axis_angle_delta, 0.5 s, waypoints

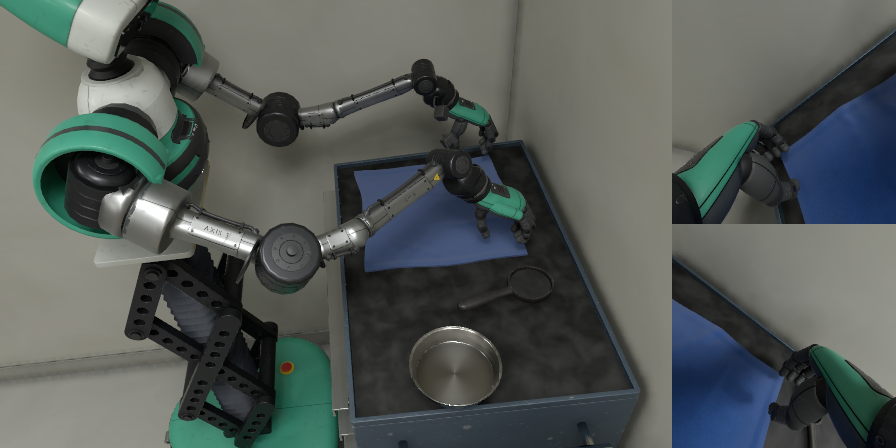R 650 -99 56, 1 -1 -100, 100 0 1, 42, tips 15 19 124, 21 75 125, 4 76 126, -12 76 122, -27 77 109. L 651 172 51, -1 1 -100, -100 0 1, 42, tips 15 -18 124, 21 -75 125, 4 -76 125, -12 -76 122, -27 -78 109. Camera 398 -898 889, -6 72 -69, 99 -4 -13

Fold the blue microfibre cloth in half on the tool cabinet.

right position: 0.7 0.4 -3.5; gripper: 4.1; thumb: 0.0 0.0 0.0; index: 0.0 0.0 0.0; middle: 0.0 0.0 -0.1; ring: 0.0 0.0 0.0; little: 0.0 0.0 0.0
left position: 0.8 0.1 -3.4; gripper: 4.2; thumb: 0.0 0.0 0.0; index: 0.0 0.0 0.0; middle: 0.0 -0.1 0.0; ring: 0.0 0.0 0.0; little: 0.0 0.0 0.0
